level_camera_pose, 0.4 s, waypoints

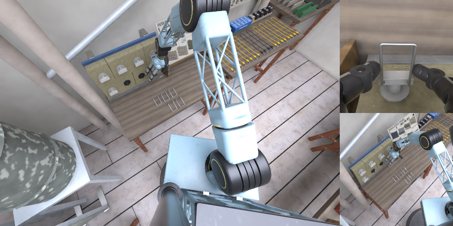R -83 867 753, -16 98 10, -83 -8 -54, 43, tips 0 -34 176, 30 100 175, 0 33 178, -30 97 176. Base. Camera 1015, 0 91 42, 100 0 0
R479717438484598510417492446043t500500500i500500500m500500500r500500500 B500500500

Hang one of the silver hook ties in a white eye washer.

R479718438484598510417492446046t500499500m500501500
